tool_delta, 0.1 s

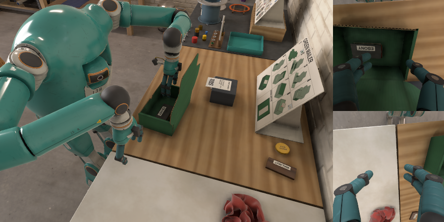R -106 600 446, 5 99 13, 34 -14 93, 69, tips 0 -44 146, 12 42 147, -12 42 147. L 28 634 802, 0 100 0, 39 0 92, 78, tips 0 48 146, 12 -47 147, -12 -46 147. Base. Camera 742, 1 70 72, 100 -1 0

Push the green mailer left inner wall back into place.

R500500500500500500501t500500500i500500500m500501500 L500540503500500500486t500495500i500511500m500511500 B500500500
